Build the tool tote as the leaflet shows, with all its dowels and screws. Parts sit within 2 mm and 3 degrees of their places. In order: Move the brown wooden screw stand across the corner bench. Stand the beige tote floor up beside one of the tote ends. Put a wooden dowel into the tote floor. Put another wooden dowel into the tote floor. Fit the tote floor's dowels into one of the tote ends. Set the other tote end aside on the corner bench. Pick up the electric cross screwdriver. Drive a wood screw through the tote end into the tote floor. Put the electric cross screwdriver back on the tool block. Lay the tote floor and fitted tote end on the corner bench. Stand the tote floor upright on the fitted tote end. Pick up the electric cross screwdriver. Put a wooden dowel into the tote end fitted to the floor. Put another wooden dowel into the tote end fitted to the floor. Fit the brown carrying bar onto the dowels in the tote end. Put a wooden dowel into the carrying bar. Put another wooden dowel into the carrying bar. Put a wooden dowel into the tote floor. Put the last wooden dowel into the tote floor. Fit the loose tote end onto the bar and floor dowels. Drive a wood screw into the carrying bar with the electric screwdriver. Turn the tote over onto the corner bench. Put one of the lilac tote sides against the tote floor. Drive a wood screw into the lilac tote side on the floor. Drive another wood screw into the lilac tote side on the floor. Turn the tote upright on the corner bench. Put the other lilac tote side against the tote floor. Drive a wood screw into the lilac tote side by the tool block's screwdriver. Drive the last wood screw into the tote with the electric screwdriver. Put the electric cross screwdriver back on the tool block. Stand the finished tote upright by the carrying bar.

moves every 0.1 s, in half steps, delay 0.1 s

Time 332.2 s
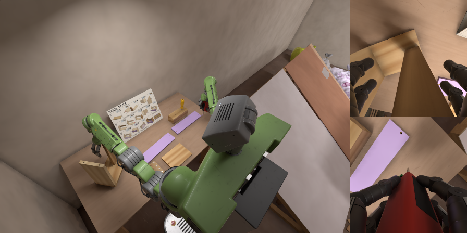C547 R563729494502600503600498494021t519482645i518519646m482516645r482484645e570686417 L390729392499600499550501587105t518561647i518440647m482440647r482561647e450675344

Ri508451466m507452461r507548462 Lt500509500i500490500m500490500
Ri508451467m507452461r507548462
Ri508451467m507452461r507548462 Li500499500r500501500
Ri508451467m507452461r507548462
Ri508451467m507452461r507548462 Lt501498500i500502500m500502500r500498500
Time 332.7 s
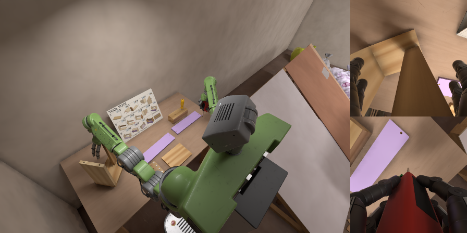C547 R563729494502600503600498494021t519482645i518519646m482516645r482484645e570686417 L390729392499600499550501587126t518574647i518426647m482426647r482574647e450675344

Ri508451467m507452461r507548462 L503504506500502500500t501492500i500507500m500508500r500492500
Ri508451467m507452461r507548462 L506510519500504498500t500489500i500511500m500512500r500488500
Ri508451467m507452461r507548462 L515524540500506498500t500490499i500511499m500511499r500489499
Ri508451467m507452461r507548462 L527536558500510496500t500492499i500510499m500510499r500489499
Ri508451467m507452461r507548462 L546556572501514494500t500494500i500510500m500496500r500504500
Ri508451467m507452461r507548462 L556566575500518496500t500495500i500512500m500493500
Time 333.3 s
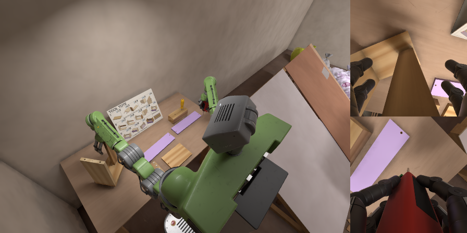C547 R563728493502600504600498494021t519482645i518519646m482516645r482484645e569686417 L393732400501600500554500584105t518561647i518440647m482440647r482560646e450674348

Ri508451467m507452461r507548462 L573588565498522496500t500495500i500512500
Ri508451467m507452461r507548462 L585612550498524496500t500493500i500511498
Ri508451467m507452461r507548462 L492504499500498500500t500497500i500505496m500506500r500494500
Ri508451467m507452461r507548462 L470502482500492500500t500507500i500486500m500507500r500492500
Ri508451467m507452461r507548462 Lm500507500r500492500
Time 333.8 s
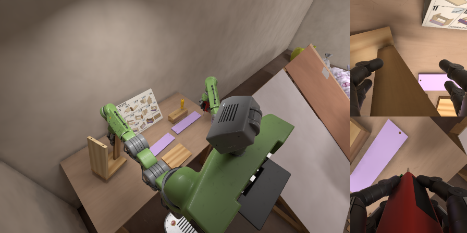C547 R564729493501600504600499494021t519482645i518519646m482516645r482484645e569686417 L406733416503600499567498574082t519553647i518455646m482433647r482567647e452669358

Ri508451467m507452461r507548462 Lm500503500r500498500
Ri508451467m507452461r507548462 Lm500500499r500501500
Ri508451467m507452461r507548462 Lm500499500
Ri508451467m507452461r507548462
Ri508451467m507452461r507548462
